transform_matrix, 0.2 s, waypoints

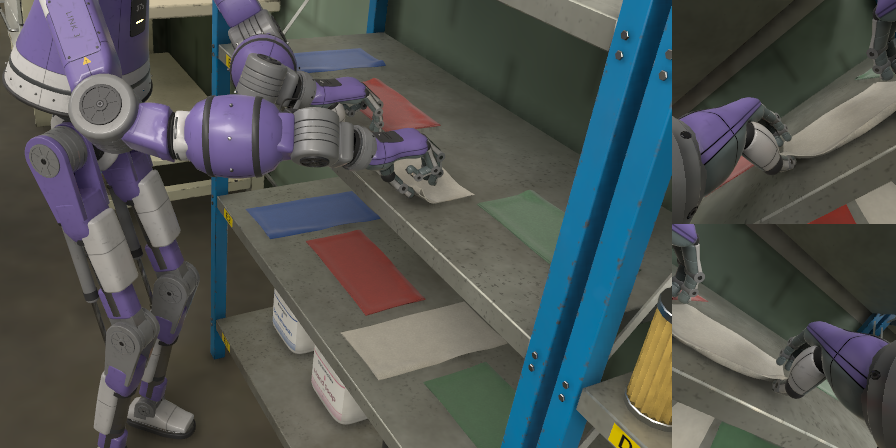R 607 -132 980, 39 37 -84, 62 57 54, 23, tips 15 28 125, 24 66 126, 6 66 126, -10 40 66. L 479 8 981, 39 37 -84, -62 -58 -54, 23, tips 15 -28 124, 24 -66 125, 6 -66 126, -10 -40 66. Camera 773 -1228 1549, -22 83 -51, 95 31 9
right matrix: -0.682 0.615 0.395 0.607 0.731 0.574 0.369 -0.132 0.001 0.540 -0.841 0.980; gripper: 0.023; thumb: 0.015 0.028 0.125; index: 0.024 0.066 0.126; middle: 0.006 0.066 0.126; ring: -0.010 0.040 0.066
left matrix: 0.684 -0.615 0.391 0.479 -0.729 -0.576 0.370 0.008 -0.002 -0.538 -0.843 0.981; gripper: 0.023; thumb: 0.015 -0.028 0.124; index: 0.024 -0.066 0.125; middle: 0.006 -0.066 0.126; ring: -0.010 -0.040 0.066

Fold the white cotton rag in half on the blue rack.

right matrix: -0.683 0.619 0.388 0.602 0.730 0.579 0.363 -0.137 0.000 0.531 -0.847 0.989; thumb: 0.015 0.027 0.125
left matrix: 0.684 -0.621 0.384 0.475 -0.730 -0.575 0.370 0.003 -0.009 -0.533 -0.846 0.990
